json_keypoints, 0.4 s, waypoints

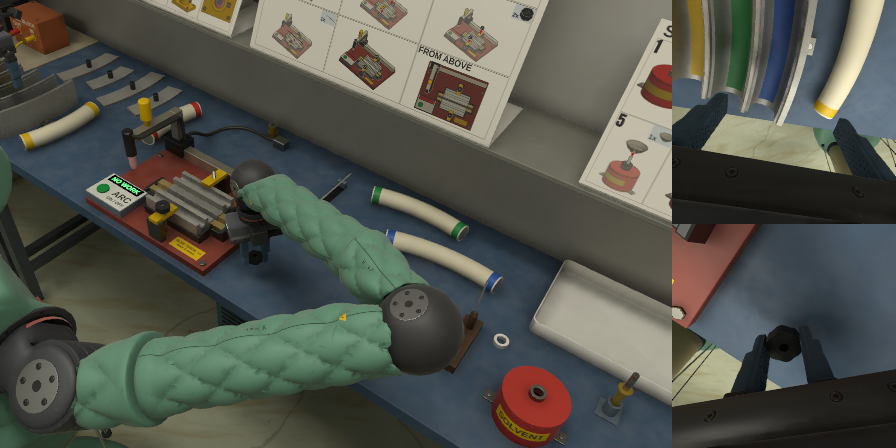R 536 -194 56, 0 -1 -100, 85 -53 0, 31. L 507 652 166, 0 0 -100, 0 -100 0, 110. Camera -112 -808 992, 62 40 -68, 60 -79 8
{"right": {"points": [535.8, -193.2, 176.5, 514.1, -180.6, 56.4, 557.2, -207.5, 56.6]}, "left": {"points": [507.6, 652.4, 286.1, 507.4, 587.2, 166.2, 507.3, 717.2, 166.0]}}

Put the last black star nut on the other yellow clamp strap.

{"right": {"points": [576.7, -105.8, 224.6, 566.8, -105.4, 104.6, 587.1, -107.8, 104.7]}, "left": {"points": [507.5, 651.5, 286.5, 507.2, 586.4, 166.6, 507.2, 716.4, 166.5]}}
